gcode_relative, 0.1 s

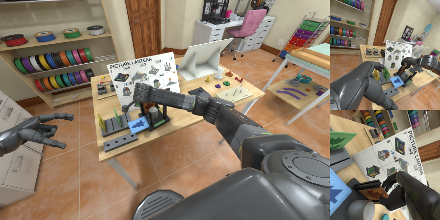R 569 -133 981, 16 -40 -90, 98 20 8, 16, tips 15 31 124, 24 63 125, 7 62 125, -10 40 66, -22 39 59. L 402 197 1110, -7 -82 -57, -100 9 0, 96, tips 15 12 123, 24 -105 124, 6 -106 126, -10 -40 69, -21 -38 61. Base. Head -23 48. Camera 65 -28 1467, 61 -26 -75, -38 -92 0

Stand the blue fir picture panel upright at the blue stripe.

T1 G91 G1 X0.0 Y0.0 Z0.0 A0.0 B0.0 C0.0 S16.6
T2 M100 (ring) 0.1 0.1 -0.9
